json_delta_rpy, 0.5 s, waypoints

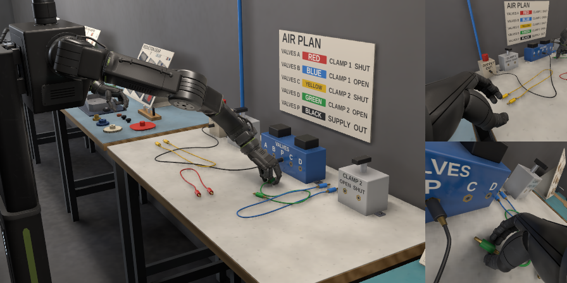R 625 -289 13, 15 6 -99, 42 -91 0, 24, tips 12 20 104, 20 58 105, 6 57 105, -8 34 55, -18 33 50. L 362 380 151, 4 -59 -81, -97 17 -17, 24, tips 13 -21 104, 20 -58 105, 6 -58 105, -8 -34 55, -18 -33 50. Base. Camera -263 -1631 688, 43 84 -32, 88 -47 -5

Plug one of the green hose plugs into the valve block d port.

{"right": {"position": {"x": 0.1, "y": 0.4, "z": -1.3}, "grip": 0.18, "thumb": {"thumb_x": 0.1, "thumb_y": 5.3, "thumb_z": 0.0}, "index": {"index_x": 0.0, "index_y": -5.9, "index_z": 0.1}, "middle": {"middle_x": 0.0, "middle_y": -5.1, "middle_z": -0.1}, "ring": {"ring_x": 0.0, "ring_y": 0.0, "ring_z": -0.1}, "little": {"little_x": 0.2, "little_y": -0.1, "little_z": 0.1}}, "left": {"position": {"x": 0.4, "y": 0.1, "z": -0.2}, "rotation": {"roll": 0.1, "pitch": 0.0, "yaw": 0.0}, "thumb": {"thumb_x": 0.1, "thumb_y": 0.2, "thumb_z": 0.0}, "middle": {"middle_x": -0.1, "middle_y": -0.7, "middle_z": 0.1}, "ring": {"ring_x": 0.0, "ring_y": -0.1, "ring_z": -0.5}, "little": {"little_x": 0.0, "little_y": -0.2, "little_z": -0.3}}, "base": {"forward": 0.1, "left": -0.2, "turn_left": 0.0}}
